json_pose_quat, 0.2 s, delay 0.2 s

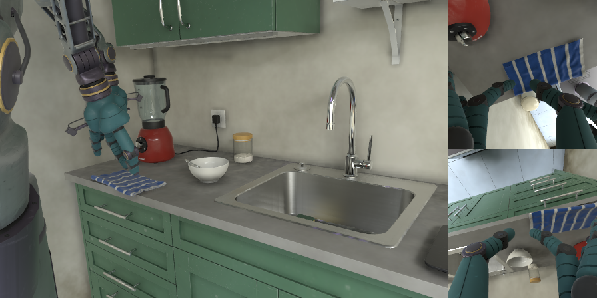R 587 285 1033, 33 0 -95, 23 97 8, 37, tips 0 -34 232, 37 164 207, 0 31 235, -37 164 207. L 723 534 1034, 6 0 -100, -42 -91 -3, 36, tips 0 34 232, 37 -164 207, 0 -31 234, -37 -159 211. Camera -82 -665 1332, 75 62 -23, 63 -78 -4
{"right": {"position": [0.587, 0.285, 1.033], "rotation": [0.164, 0.122, 0.979, 0.023], "gripper": 0.037, "thumb": [0.000, -0.034, 0.232], "index": [0.037, 0.164, 0.207], "middle": [0.000, 0.031, 0.235], "ring": [-0.037, 0.164, 0.207]}, "left": {"position": [0.723, 0.534, 1.034], "rotation": [0.008, -0.976, 0.216, -0.029], "gripper": 0.036, "thumb": [0.000, 0.034, 0.232], "index": [0.037, -0.164, 0.207], "middle": [0.000, -0.031, 0.234], "ring": [-0.037, -0.159, 0.211]}}

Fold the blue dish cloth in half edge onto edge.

{"right": {"position": [0.600, 0.338, 1.024], "rotation": [0.174, 0.037, 0.984, 0.006], "ring": [-0.037, 0.165, 0.207]}, "left": {"position": [0.740, 0.501, 1.024], "rotation": [0.004, -0.995, 0.100, -0.016], "gripper": 0.037, "ring": [-0.037, -0.165, 0.205]}}
